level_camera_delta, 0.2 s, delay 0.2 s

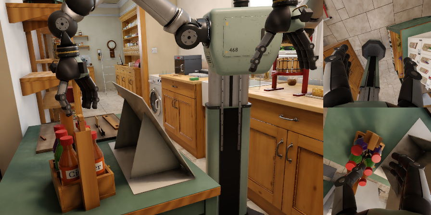R -258 151 699, 4 100 5, 48 -6 87, 57, tips 0 -38 147, 23 42 149, 0 37 149, -23 41 149. L 322 52 656, 0 100 0, -100 0 -3, 126, tips 0 76 145, 23 -74 147, 0 -74 147, -23 -74 147. Base. Camera 1227, -1 23 97, 100 5 0

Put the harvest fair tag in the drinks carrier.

R500500500500500500569t500461498i500557482m500536498r500560481 L500500500500500500500 B500500500
